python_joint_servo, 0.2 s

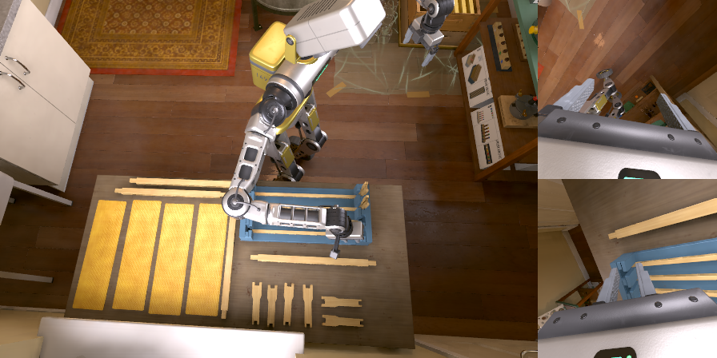R joints 60 77 -61 106 -102 68 91, 474 -372 162, 39 10 -92, -81 -44 -39, 30. L joints 119 85 -104 122 -80 101 -82, 329 360 250, 0 0 -100, 87 -50 0, 110. Torso joints 450. Base. Camera 378 -642 1293, -22 25 -94, 83 55 -5
right.servo_j([1.047, 1.339, -1.068, 1.846, -1.776, 1.191, 1.585])
right.gripper.move(0.030)
left.servo_j([2.075, 1.478, -1.822, 2.125, -1.398, 1.760, -1.434])
left.gripper.move(0.110)
torso.move(0.450)
base.move(0.000, 0.000, 0.000)

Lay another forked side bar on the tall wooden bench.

right.servo_j([1.167, 1.180, -1.101, 1.863, -1.787, 1.449, 1.713])
left.servo_j([2.074, 1.479, -1.822, 2.125, -1.398, 1.759, -1.435])
